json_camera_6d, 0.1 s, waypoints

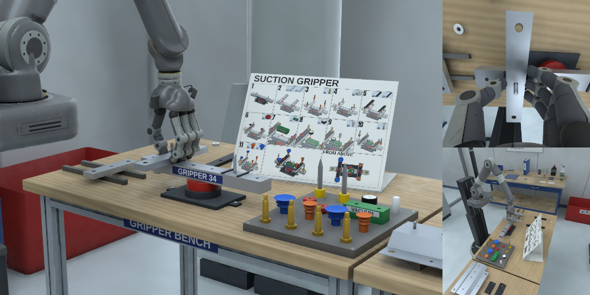R -124 10 1876, 2 97 23, 79 12 -60, 34, tips 0 -30 176, 30 27 178, 0 27 178, -30 27 178. Base. Camera 555, -1 -97 -24
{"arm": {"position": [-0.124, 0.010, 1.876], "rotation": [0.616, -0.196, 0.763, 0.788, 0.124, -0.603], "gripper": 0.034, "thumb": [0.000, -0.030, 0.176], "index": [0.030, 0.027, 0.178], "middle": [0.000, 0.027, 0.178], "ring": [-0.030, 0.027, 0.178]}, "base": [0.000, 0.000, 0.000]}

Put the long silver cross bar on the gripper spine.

{"arm": {"position": [-0.124, 0.011, 1.876], "rotation": [0.617, -0.189, 0.764, 0.787, 0.140, -0.601], "gripper": 0.020, "thumb": [0.000, -0.006, 0.167], "index": [0.030, 0.015, 0.174], "middle": [0.000, 0.015, 0.174], "ring": [-0.030, 0.015, 0.174]}, "base": [0.000, 0.000, 0.001]}
